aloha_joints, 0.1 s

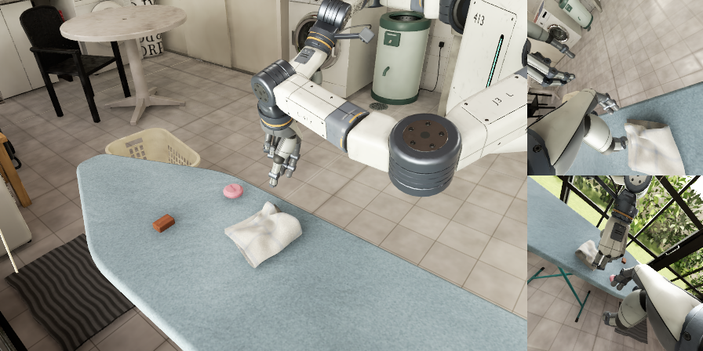R joints 81 70 -84 130 69 -51 25, 400 -129 1040, 6 5 -100, 76 64 8, 51, tips 15 14 124, 24 80 126, 7 80 125, -10 40 66, -22 39 60. L joints 71 22 -71 80 86 -81 -66, 465 21 978, 25 18 -95, 42 87 27, 53, tips 15 -13 124, 24 -81 126, 6 -81 126, -10 -40 66, -21 -39 59. Torso joints 643. Camera 516 680 1440, -2 -82 -57, -100 6 -5
[1.240, 0.383, -1.246, 1.400, 1.504, -1.416, -1.148, 0.55, 0.015, -0.013, 0.124, 0.024, -0.081, 0.126, 0.006, -0.081, 0.126, -0.010, -0.040, 0.066, -0.021, -0.039, 0.059, 1.412, 1.222, -1.469, 2.264, 1.212, -0.893, 0.442, 0.53, 0.015, 0.014, 0.124, 0.024, 0.080, 0.126, 0.007, 0.080, 0.125, -0.010, 0.040, 0.066, -0.022, 0.039, 0.060, 0.643]

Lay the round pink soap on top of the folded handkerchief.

[1.225, 0.440, -1.207, 1.469, 1.488, -1.365, -1.003, 0.61, 0.015, -0.011, 0.124, 0.024, -0.083, 0.126, 0.006, -0.083, 0.126, -0.010, -0.040, 0.066, -0.021, -0.039, 0.059, 1.412, 1.221, -1.469, 2.264, 1.212, -0.894, 0.443, 0.54, 0.015, 0.014, 0.124, 0.024, 0.080, 0.126, 0.006, 0.080, 0.125, -0.010, 0.040, 0.066, -0.021, 0.039, 0.059, 0.643]
